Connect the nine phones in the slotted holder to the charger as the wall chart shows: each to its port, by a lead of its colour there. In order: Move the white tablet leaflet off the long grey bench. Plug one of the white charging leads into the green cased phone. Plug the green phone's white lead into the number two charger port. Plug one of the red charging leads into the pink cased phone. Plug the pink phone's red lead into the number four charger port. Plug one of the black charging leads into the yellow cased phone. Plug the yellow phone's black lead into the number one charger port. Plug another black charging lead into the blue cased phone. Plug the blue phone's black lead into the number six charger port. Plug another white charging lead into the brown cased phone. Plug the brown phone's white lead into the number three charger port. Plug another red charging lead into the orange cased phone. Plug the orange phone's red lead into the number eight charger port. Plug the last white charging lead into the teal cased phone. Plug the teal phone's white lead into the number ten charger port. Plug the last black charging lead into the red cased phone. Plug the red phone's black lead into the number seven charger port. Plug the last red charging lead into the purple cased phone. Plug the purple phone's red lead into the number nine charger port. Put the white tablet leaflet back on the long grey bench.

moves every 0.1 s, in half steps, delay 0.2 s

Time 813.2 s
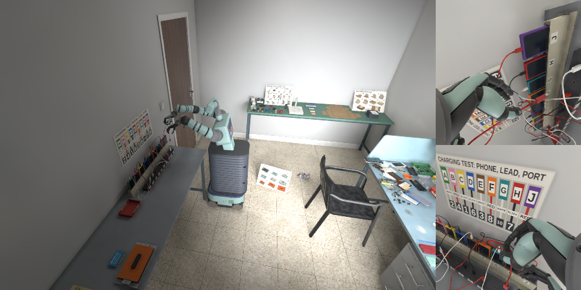C533 R374743718486581443402495517000t515532591i516543592m506537556e437738799 L375775734481549415598500478028t513481605i518440605m503440605e425722701

hold
L507514495500508500500
L509534489500516500500
L510546485500520500500
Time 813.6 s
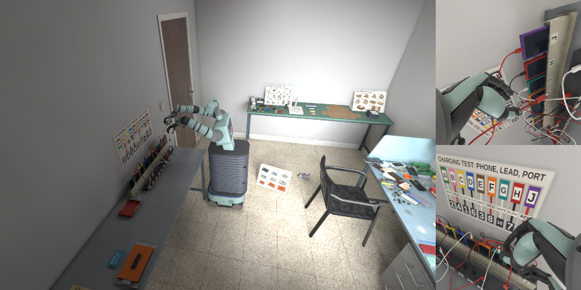C533 R374743718486581443402495517000t515532591i516543592m506537556e437738799 L376776734479549415597500476028t513481605i518440605m503440605e424722700

L509550479500522500500
L507542478500514500500
L506528479
L504514488
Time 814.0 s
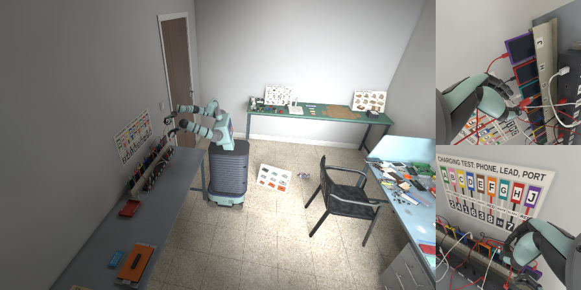C533 R374743717486581443402495517000t515532591i516543592m506537556e437738799 L377787730467549419593500462028t513481605i518440605m503440605e422727692

hold
hold
hold
L498498496t500496500i500503500m500503500
L492500491t500495499i500502499m500501499
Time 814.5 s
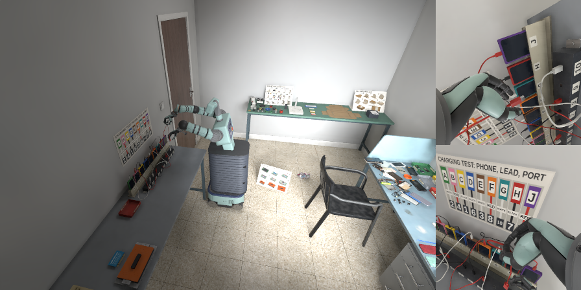C533 R374743718486581443402495517000t515532591i516543592m506537556e437738799 L377789728467549419593500463028t513481605i518440605m503440605e421728691

L492502491t500488498i500507499m500504499
L493502492t500498500i500501500m500501500
Lt500493498i500505499m500503499
Lt500505501i500499501m500500501
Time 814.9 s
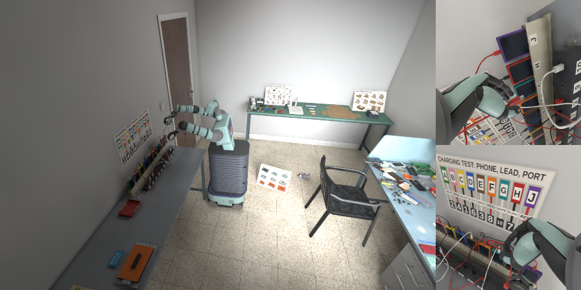C533 R374743717486581443402495517000t515532591i516543592m506537556e437738799 L375790726467549419593500463017t513473604i518445605m503443605e421730689

Lt500501501i500500501m500502501
Lt500500501i500502501m500504501
Lt500496500i500505500m500505500
Lt500495500i500506500m500506500
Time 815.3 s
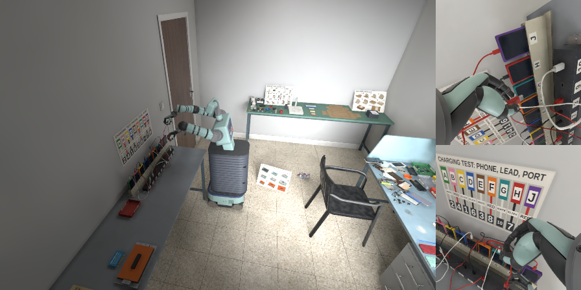C533 R374743717486581443402495517000t515532591i516543592m506537556e437738799 L374790726467549419593500463017t513475604i518445605m503445606e421730689

Li500506500m500506500
Lt500496500i500506500m500506500
Lt500499500i500507500m500506500
Lt500496499i500504499m500502499
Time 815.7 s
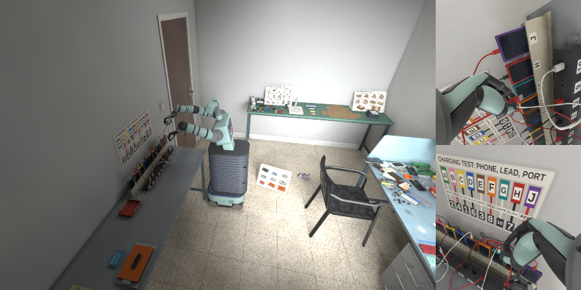C533 R374743717486581443402495517000t515532591i516543592m506537556e437738799 L374790726467549419593500463006t513470605i518452606m503452606e421730689

Lt501486495i499509496m501504497
Lt502476490i499513493m501506496
Lt503475489i499514493m501507496
Lt503475489i498515493m500508496
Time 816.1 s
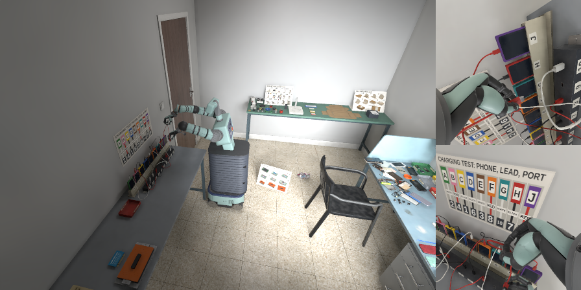C533 R374743717486581443402495517000t515532591i516543592m506537556e437738799 L374790726467549419593500463003t513470605i518454606m504454605e421730689

Lm500509496
hold
Li494512494m500510495
Lt503481492i494511495m500508496
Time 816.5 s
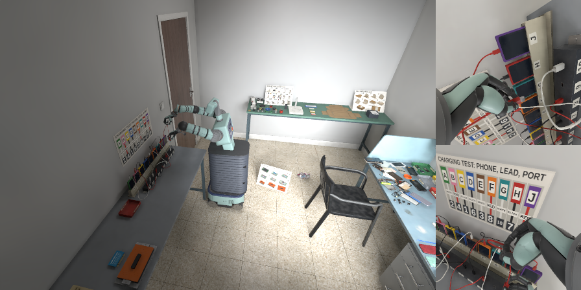C533 R374743717486581443402495517000t515532591i516543592m506537556e437738799 L374790726467549419593500463002t513470605i523457605m504453606e421730689

Lt501493498i498503499m500503499
Lt500501500i502500500m501499500
Lt500501500i502500499m501498500
Lt500501500i502499499m500497500
